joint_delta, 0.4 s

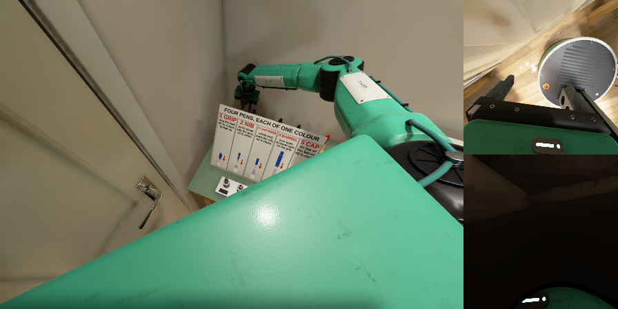R joints 67 38 -96 57 -99 61 -109, 697 -395 897, 5 -6 -100, -75 -67 0, 27. L joints -35 24 -20 93 8 -52 25, 130 289 646, 0 0 -100, 0 -100 0, 110. Torso joints 848. Base. Head -26 60. Camera 113 -30 1621, 45 -22 -87, -43 -90 0

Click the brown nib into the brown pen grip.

R489488501478502489485500 B500500500
